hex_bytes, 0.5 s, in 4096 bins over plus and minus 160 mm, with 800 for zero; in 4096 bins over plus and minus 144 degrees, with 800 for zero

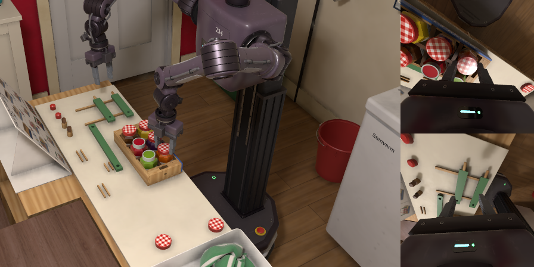R -290 1142 1665, 10 98 -15, 62 6 78, 55. L -40 1177 1329, 0 100 1, 86 0 -52, 48. Base. Camera 1280, 4 64 77, 100 -7 0

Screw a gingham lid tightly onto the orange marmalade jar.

7FB7FF7FF8008008007FE8087FF8038028007686DF800800800
